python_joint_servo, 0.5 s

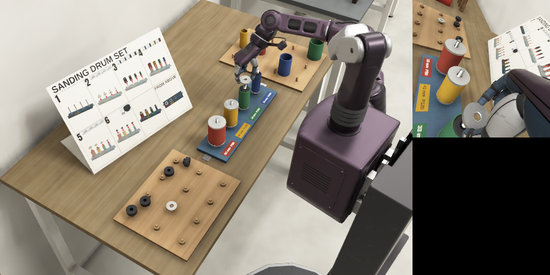R joints 72 64 -75 83 117 -68 -52, 490 -269 140, -11 8 -99, 42 91 3, 22, tips 12 15 105, 13 63 105, 5 37 57, -8 35 50, -18 34 46. Torso joints 730. Base. Camera -157 657 1107, 44 -50 -74, -75 -66 0
arm.servo_j([1.255, 1.123, -1.314, 1.454, 2.049, -1.181, -0.909])
arm.gripper.move(0.022)
arm.move_thumb(0.012, 0.015, 0.105)
arm.move_index(0.013, 0.063, 0.105)
arm.move_middle(0.005, 0.037, 0.057)
arm.move_ring(-0.008, 0.035, 0.050)
arm.move_little(-0.018, 0.034, 0.046)
torso.move(0.730)
base.move(0.000, 0.000, 0.000)

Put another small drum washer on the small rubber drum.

arm.servo_j([1.210, 1.120, -1.317, 1.448, 2.046, -1.144, -0.938])
arm.gripper.move(0.007)
arm.move_thumb(0.012, 0.020, 0.104)
arm.move_index(0.013, 0.059, 0.105)
arm.move_ring(-0.008, 0.035, 0.051)
